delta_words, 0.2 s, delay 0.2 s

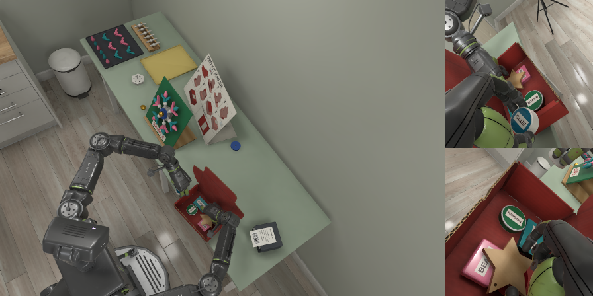R 87 1567 437, 0 100 0, -69 0 72, 35, tips 15 12 110, 15 80 110, 6 45 65, -10 42 58, -22 41 53. L -63 1459 538, 0 100 0, -66 0 75, 33, tips 16 -24 124, 24 -71 125, 7 -72 125, -10 -43 56, -22 -42 51. Base. Camera 2444, 9 88 47, 100 -10 0

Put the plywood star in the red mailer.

R left 2 up 34 near 6 tipaway 0 open 4t500498504i500504506m500499508r500499507l500498504 L right 5 near 1 tipaway 0 close 15t501488498i500505499m500507498r500500500l500500500 B500500500
